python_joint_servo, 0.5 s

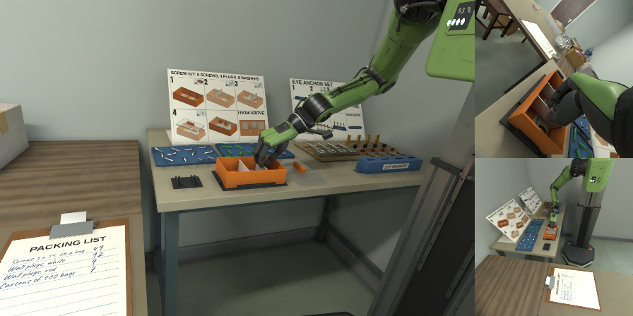R joints -43 47 126 -38 24, 315 -316 853, 19 -25 -95, 95 30 11, 6, tips 14 35 124, 23 57 125, 6 55 125, -10 43 56. Torso joints 773. Base. Camera 555 384 1156, -20 -90 -37, -98 17 11
arm.servo_j([-0.742, 0.817, 2.201, -0.658, 0.418])
arm.gripper.move(0.006)
arm.move_thumb(0.014, 0.035, 0.124)
arm.move_index(0.023, 0.057, 0.125)
arm.move_middle(0.006, 0.055, 0.125)
arm.move_ring(-0.010, 0.043, 0.056)
torso.move(0.773)
base.move(0.000, 0.000, 0.000)

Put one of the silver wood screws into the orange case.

arm.servo_j([-0.768, 0.941, 2.303, -0.776, 0.534])
arm.gripper.move(0.017)
arm.move_thumb(0.015, 0.030, 0.125)
arm.move_index(0.023, 0.063, 0.125)
arm.move_middle(0.007, 0.063, 0.126)
arm.move_ring(-0.010, 0.040, 0.066)
